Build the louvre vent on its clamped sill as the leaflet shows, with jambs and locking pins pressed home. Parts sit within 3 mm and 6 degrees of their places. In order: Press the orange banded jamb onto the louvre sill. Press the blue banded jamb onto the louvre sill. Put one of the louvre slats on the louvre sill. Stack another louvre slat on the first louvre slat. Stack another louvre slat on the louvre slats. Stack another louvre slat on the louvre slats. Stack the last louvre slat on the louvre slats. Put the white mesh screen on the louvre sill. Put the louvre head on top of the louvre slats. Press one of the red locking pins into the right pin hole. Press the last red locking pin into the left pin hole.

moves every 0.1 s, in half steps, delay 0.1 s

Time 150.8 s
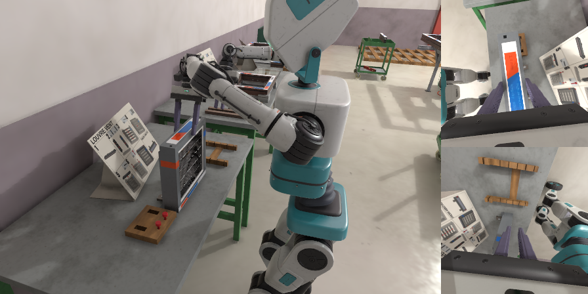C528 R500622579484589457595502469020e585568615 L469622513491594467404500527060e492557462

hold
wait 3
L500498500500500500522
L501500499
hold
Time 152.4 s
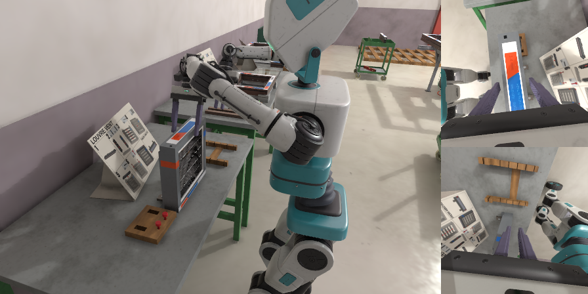C528 R500622579484589456595502469020e585568615 L469622513491594467404500527082e492557462

L501484501
L501470501
L500460500
L500454500
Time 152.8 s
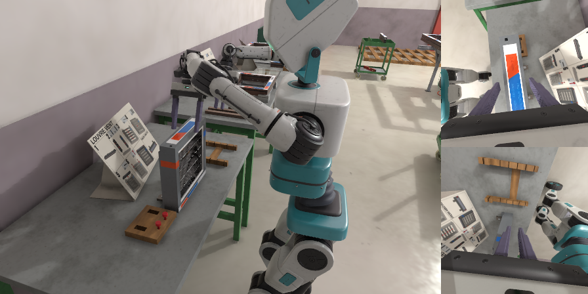C528 R500622579484589456595502469020e585568615 L469617513491594467404500527082e493556462

L500454500
L499466499
hold
hold
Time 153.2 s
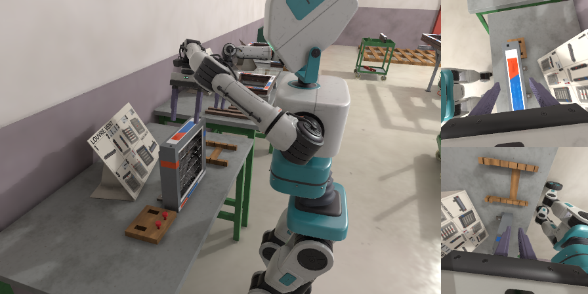C528 R500622579484589456595502469020e585568615 L469609513491594467404500527082e495553462

hold
hold
L495500485506500500500
L492498465511500497500e475480437
L485494444517500494500
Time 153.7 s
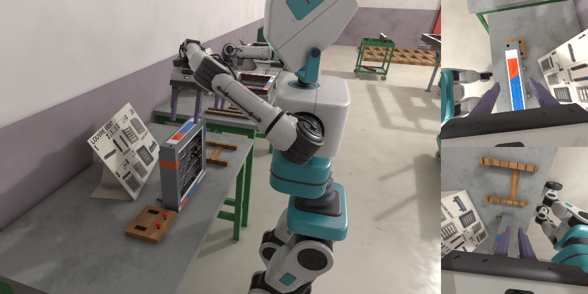C528 R500622580484589456595502469020e585568615 L469609512491594468404500527082e494552460

L482492430522500491464
L480492423525500491500e471492369
L480492423524500492500
L480494423521500493500
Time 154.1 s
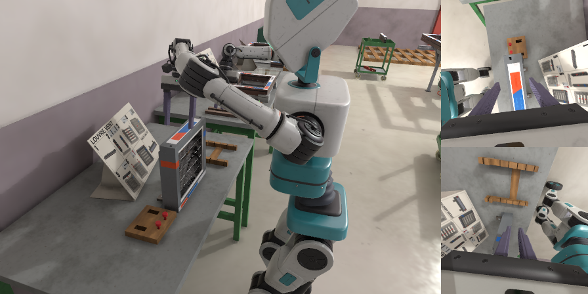C528 R500623579484589456595502469020e585568615 L465608495496599486404500528078e486549428

L479496421521500493500
L477498420518500493500e504520392
L476498421517500494500
L479498421517500494500
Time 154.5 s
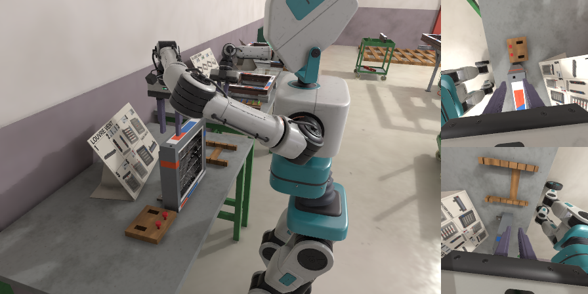C528 R500622579484589456595502469020e585568615 L460607477501600502404500528046e487553405

L482506424514500494500
L483528434511500494500e517532430
L486552448510500496500
L491570469506500497500
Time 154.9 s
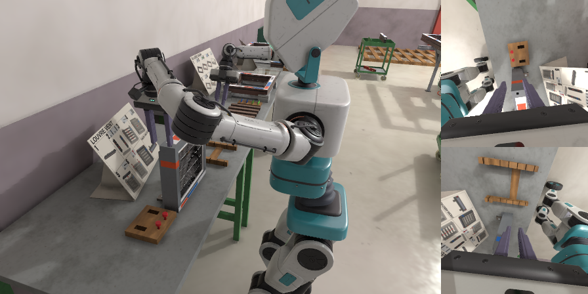C528 R500622579484589456595502469020e585568615 L456611461505599513404501528046e490561388

L496582487
L499588499500500500500e497530489
L499588501
L500586503
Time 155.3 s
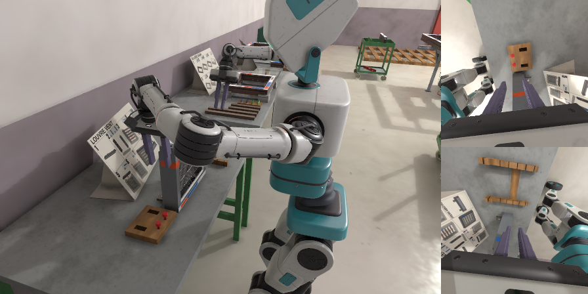C528 R500622580484589456595502469020e585568615 L455629459505599515404501528046e489569385

L500588503
L500588500e494528500
L501586499
L501578501
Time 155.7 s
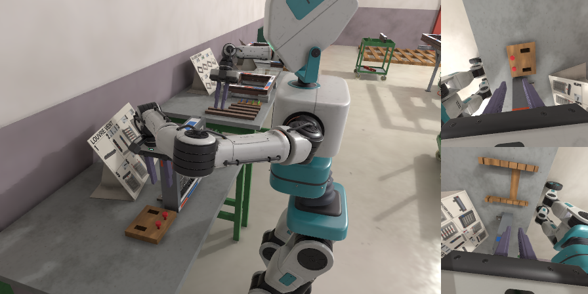C528 R500622579484589457595502469020e585568615 L455646459506599514404501528046e488574385

L501570504
L501562504
L501554501e496516507
Re500500500 L500544500
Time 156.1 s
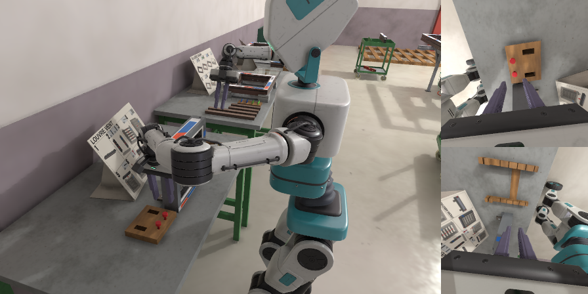C528 R500622579484589457595502469020e585569615 L455663459506599514404501528046e487581387

L499534501e496512504
L499526501
L500522500
L500508500
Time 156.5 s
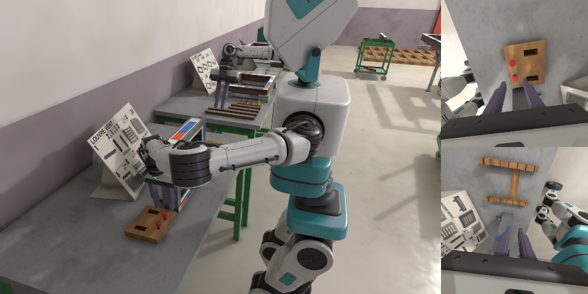C528 R500622579484589457595502469020e585568615 L455670460505599515404501528046e486583388

hold
hold
hold
hold
L500504500
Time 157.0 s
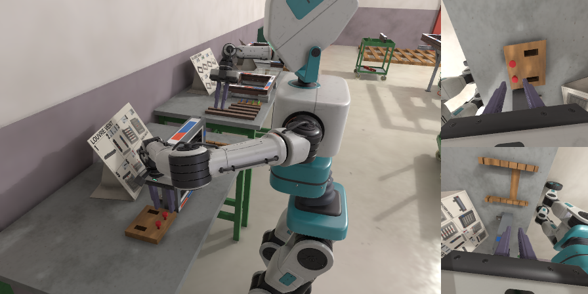C528 R500622579484589456595502469020e585568615 L455671460505599515404501528046e486583388

L499508501
L499512501500500500489
L499512501
L500512500
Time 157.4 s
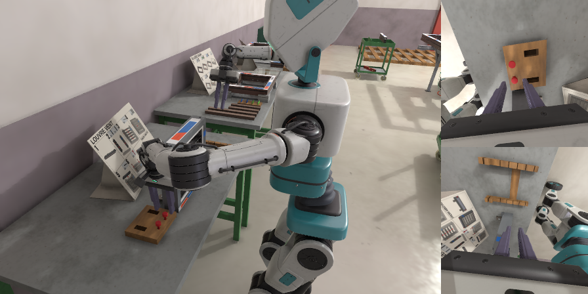C528 R500622579484589456595502469020e585568615 L455673460505599515404501528046e485584388

L499510501
L499510501
L499512501
L500512500
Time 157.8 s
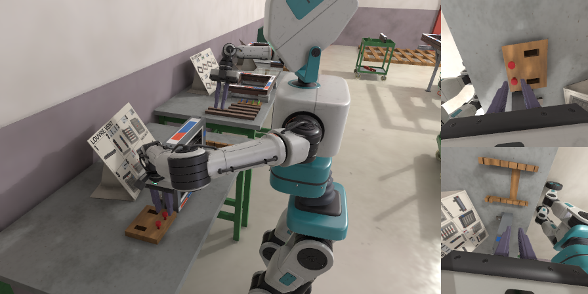C528 R500622579484589456595502469020e585568615 L455675460505599515404501528035e485585389

L500512500
L501510501
L501508501
L500504500
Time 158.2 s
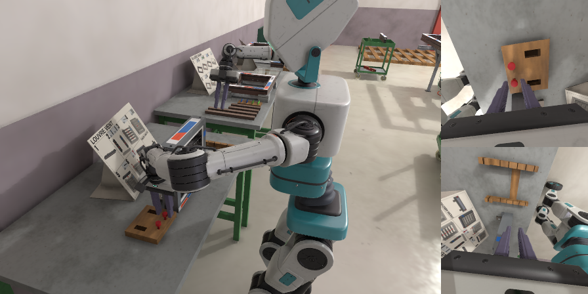C528 R500622579484589456595502469020e585568615 L455678460505599515404501528035e485587389

hold
hold
L500500500500500500465
hold
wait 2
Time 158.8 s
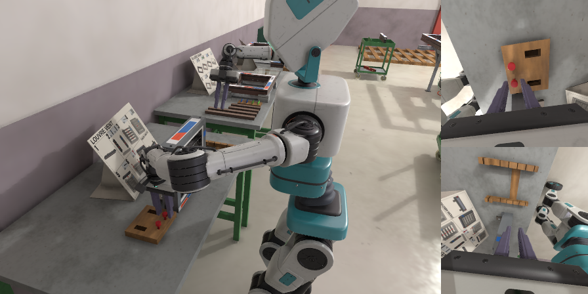C528 R500622579484589456595502469020e585568615 L455678460505599515404501528019e485587389

hold
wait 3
L500494500
L500486500
L500478500
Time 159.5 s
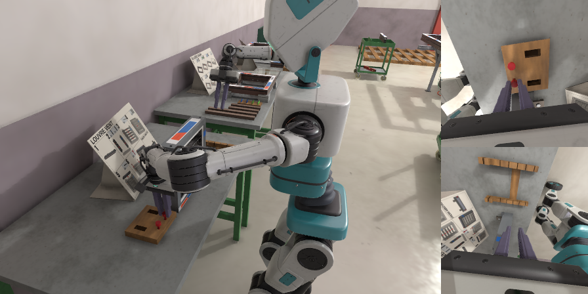C528 R500622579484589456595502469020e585568615 L455676460505599515404501528018e485586389

L500472500
L500470500
L500468500
L499464499e503480497
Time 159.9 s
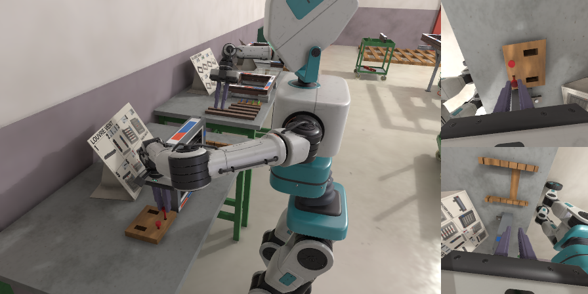C528 R500622579484589456595502469020e585568615 L455670460505599515404501528018e486584388

L499456499
L499438501
L499420501
L501412499
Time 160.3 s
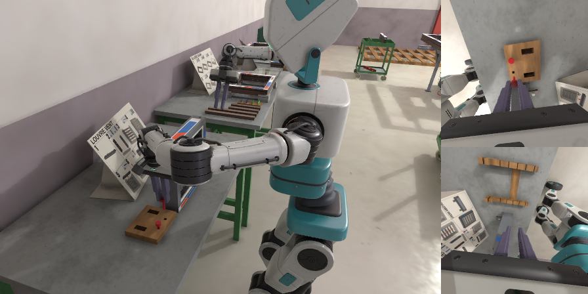C528 R500622579484589456595502469020e585569615 L455657460505599515404501528018e487578386

L504410499e508462494
L501408499
L499406499
L497406497
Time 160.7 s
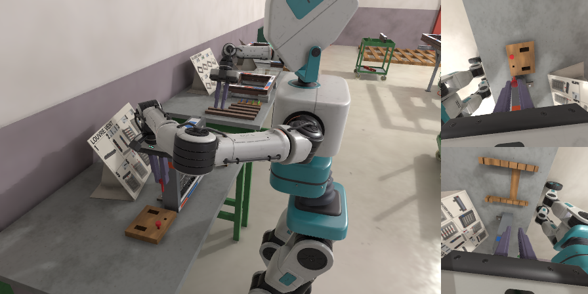C528 R500622579484589456595502469020e585568615 L455636460505599515404501528018e489571385

L497408497e507462507
L500410497
L501410499
L503410506
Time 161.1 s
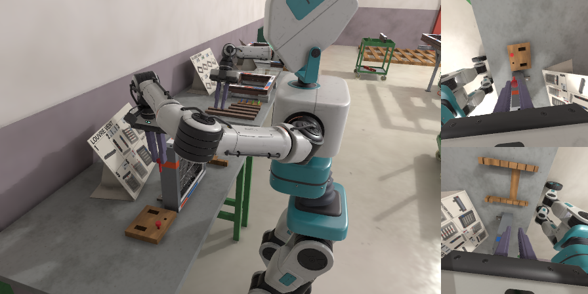C528 R500622579484589456595502469020e585568615 L455619459505599515404501528018e490565386

L507414515e500460525
L516430541
L522452566
L524474582
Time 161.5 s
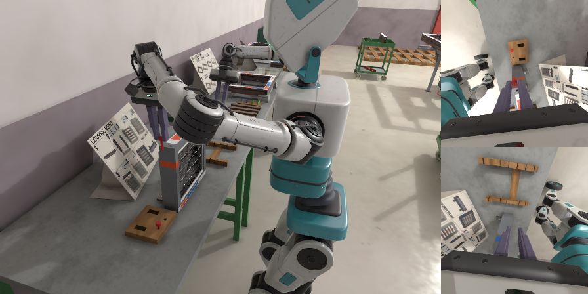C528 R500622579484589457595502469020e585568615 L457602465505599515404501528018e490557392

L523488586e489478564
L524498587
L526500589
L527502590e491486569
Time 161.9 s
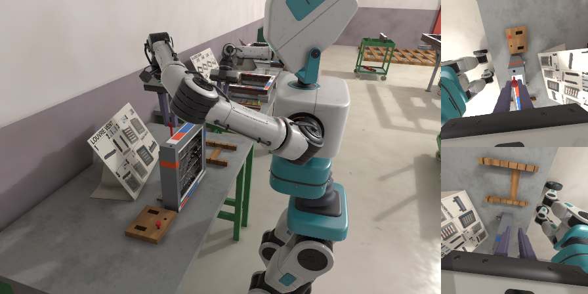C528 R500622579484589457595502469020e585569615 L463599487505599514404501528018e486552410

L526502589
L529500589
L529502589e503490575
L529502589
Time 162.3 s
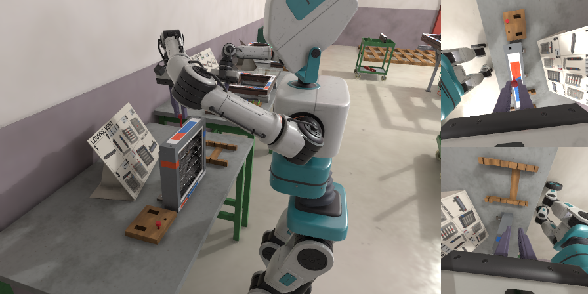C528 R500622579484589457595502469020e585568615 L469600506506599514404501528018e486549426

L529502589
L530502587
L529500586e521498579
L526500580
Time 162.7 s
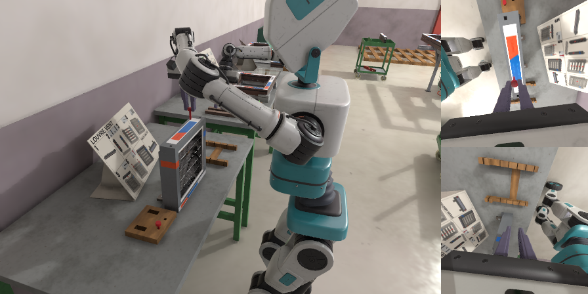C528 R500622579484589457595502469020e585568615 L475600523506599514404502528018e487549440

L523502572
L520508560
L517514552
L515516542
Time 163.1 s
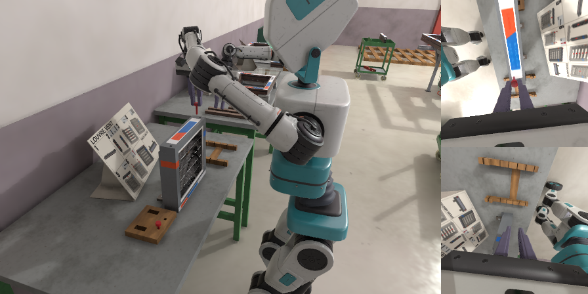C528 R500622579484589457595502469020e585568615 L480602539505599514404501528018e493551458

L512516534e513506529
L508514524
L505512515
L502508507
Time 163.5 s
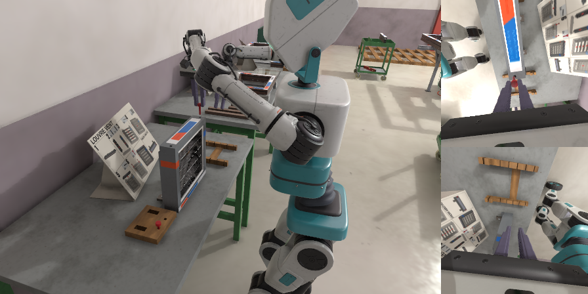C528 R500622579484589457595502469020e585568615 L482605545505599515404501528018e496553464

hold
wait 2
L499502501
L497504503
L497508503
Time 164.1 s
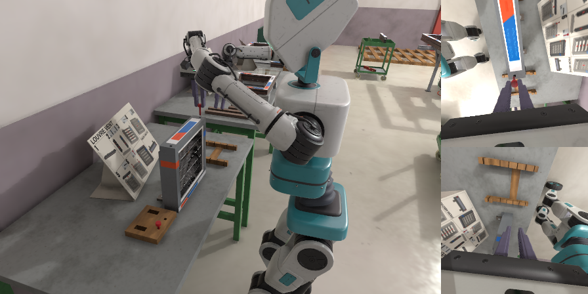C528 R500622579484589456595502469020e585568615 L482605545505599515404501528018e496554464

L499508501
L500506500
L499506499
hold
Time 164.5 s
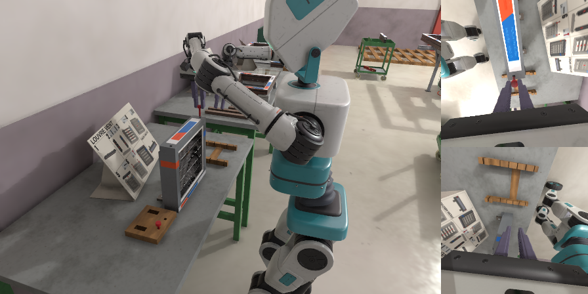C528 R500622579484589456595502469020e585568615 L482607545505599515404501528018e495554464

hold
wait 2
L500502500
L500506500
L500506500
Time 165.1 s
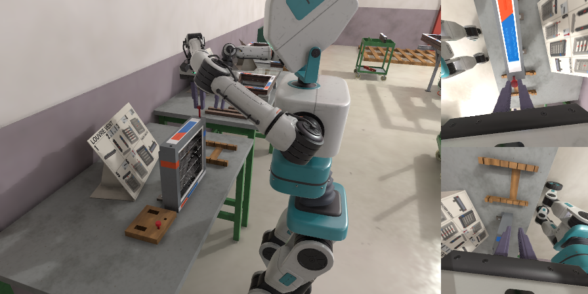C528 R500622579484589456595502469020e585568615 L481608545505599515404501528018e495555464

L500506500
L500506500
L499506501
L499508501
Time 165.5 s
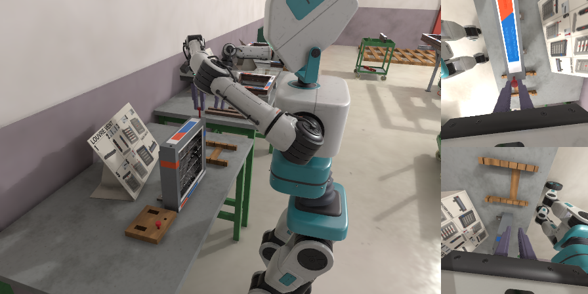C528 R500622579484589456595502469020e585568615 L481609545505599515404501528018e495555464

L500510500
L499510499
L500508500
L500508500
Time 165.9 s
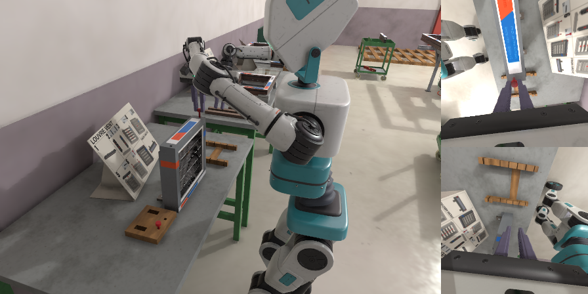C528 R500622579484589456595502469020e585568615 L481611545505599515404501528018e494556463

L499510501
L499512501
L499514501
L499512501
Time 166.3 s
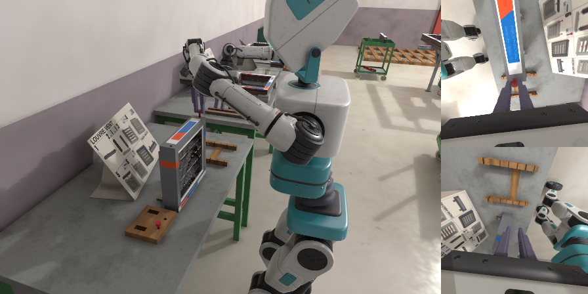C528 R500622579484589457595502469020e585568615 L481612545505599515404501528018e494557463

L499512501
L499512501
L499500501
L499500501
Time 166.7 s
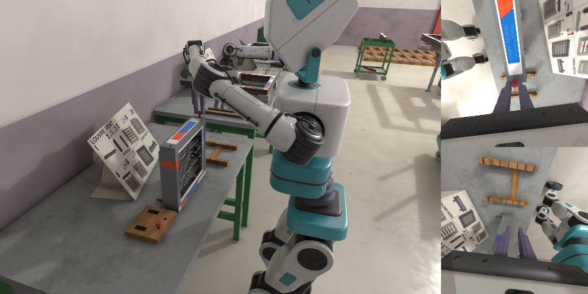C528 R501622579484589457595502469020e585568615 L481613545505599515404501528018e493557463

hold
hold
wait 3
L499500501501500501500
L500500500501500504500
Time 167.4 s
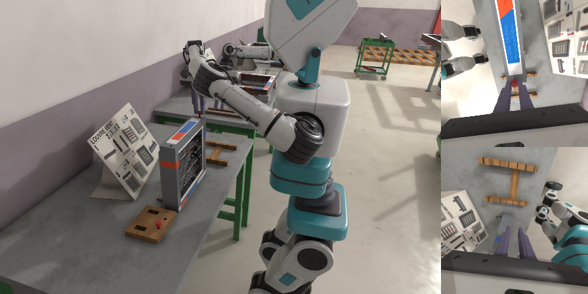C528 R500622579484589457595502469020e585568615 L481613545505599514404501528018e493557463

L500502500503500506500
hold
L499504501
L499506501
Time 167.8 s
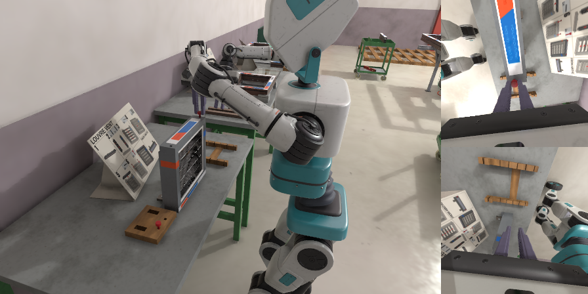C528 R500622579484589457595502469020e585568615 L482613545503599516404498528018e493556462

hold
L499510501
L499512501
L499514501
L499516501
L500516503
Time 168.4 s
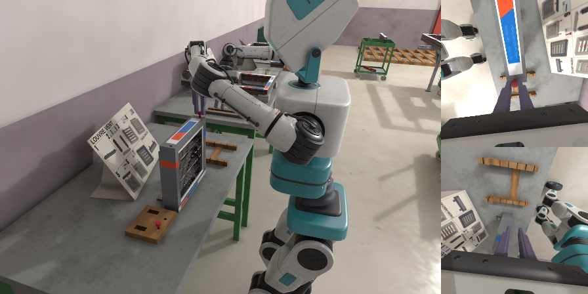C528 R501622579484589457595502469020e585568615 L482614545503599516404498528018e492557462

L500518503
L500516503
L500516500
hold
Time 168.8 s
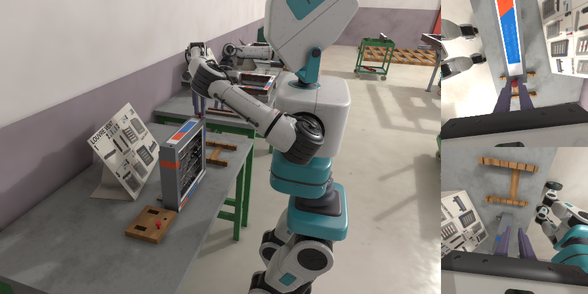C528 R501622579484589457595502469020e585568615 L482615545503599516404498528018e492557462

L500514503
L500516503
L500516503
L499516501
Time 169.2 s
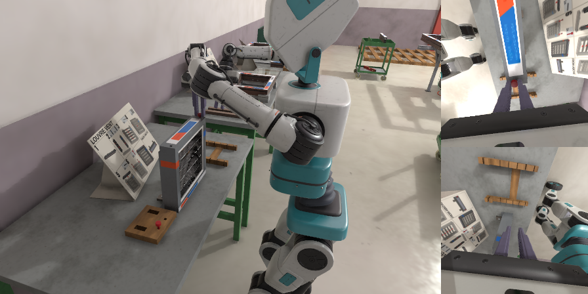C528 R501622579484589457595502469020e585568615 L482616546503599516404498528018e492558462

L499516501
L499516501
hold
L500514500
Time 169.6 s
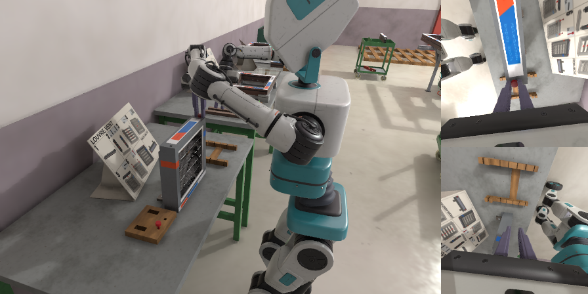C528 R501622579484589457595502469020e585568615 L482617546503599516404498528018e492558462

L500516500
L500516500
L500518500
L499520501
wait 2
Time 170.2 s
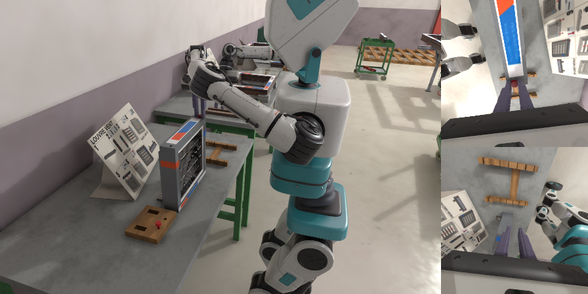C528 R501622579484589457595502469020e585568615 L482617545503599516404498528018e492558462

L499502501
hold
hold
hold
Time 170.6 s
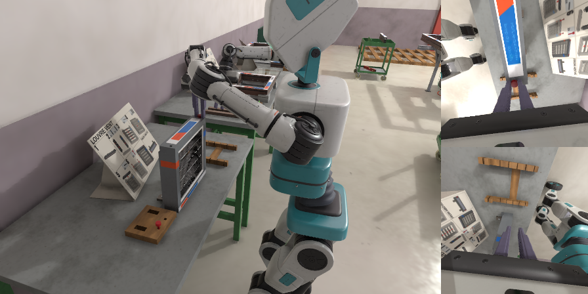C528 R500622579484589456595502469020e585568615 L482617546503599516404499528018e492559462

hold
hold
L500502500500500500520
hold
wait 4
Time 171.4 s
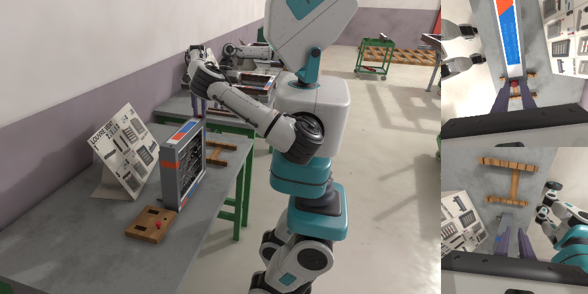C528 R500622579484589457595502469020e585568615 L481617546503599516404498528037e492558462

hold
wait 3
L501498501
L501492501
L501484501
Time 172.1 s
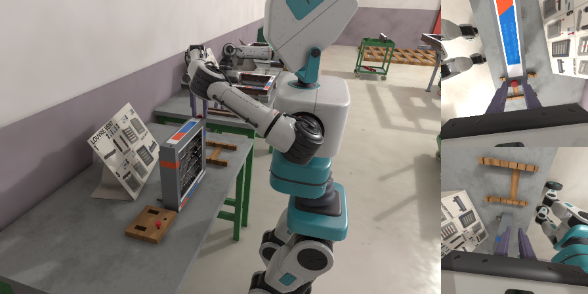C528 R500622579484589456595502469020e585568615 L482617546503599516404499528038e492558462

L500476500
L500472500
L500470503
L500478503
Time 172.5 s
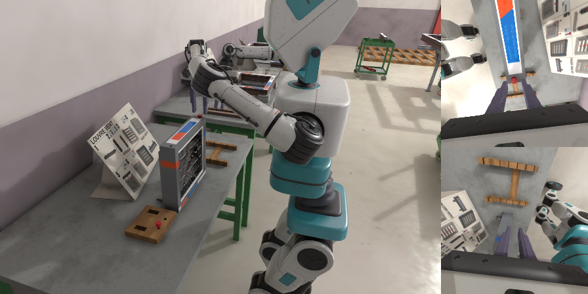C528 R500622579484589457595502469020e585568615 L482611546503599516404498528038e493556463

L499490501
hold
hold
hold
L495496482
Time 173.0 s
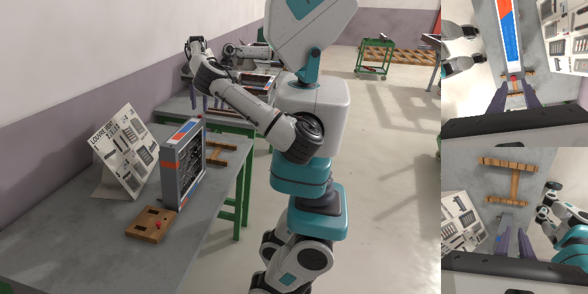C528 R500622579484589456595502469020e585568615 L482609546503599516404499528038e494556463

L488492458
L479486433e473480433
L476484416499500501500
L474486409497500500500
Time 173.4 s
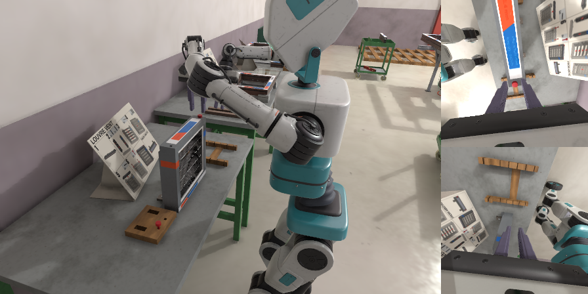C528 R500622579484589456595502469020e585568615 L478607535502599516404498528038e489552449

L473494407496500499500
L471498409494500500500e486494425
L471502409494500500500
L473504407493500499500
